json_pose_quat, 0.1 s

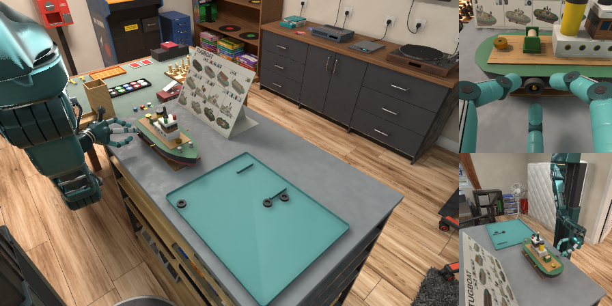R 380 451 932, 93 -3 -36, -20 -87 -45, 40, tips 0 -28 152, 24 14 153, -24 14 152. Base. Camera 42 -527 1586, 52 58 -63, 75 -67 0
{"arm": {"position": [0.380, 0.451, 0.932], "rotation": [0.130, -0.795, 0.216, -0.552], "gripper": 0.040, "thumb": [0.000, -0.028, 0.152], "index": [0.024, 0.014, 0.153], "middle": [-0.024, 0.014, 0.152]}, "base": [0.000, 0.000, 0.000]}

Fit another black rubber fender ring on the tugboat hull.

{"arm": {"position": [0.380, 0.450, 0.973], "rotation": [0.196, -0.821, 0.273, -0.461], "thumb": [0.000, -0.028, 0.153], "index": [0.025, 0.014, 0.153], "middle": [-0.025, 0.014, 0.152]}}
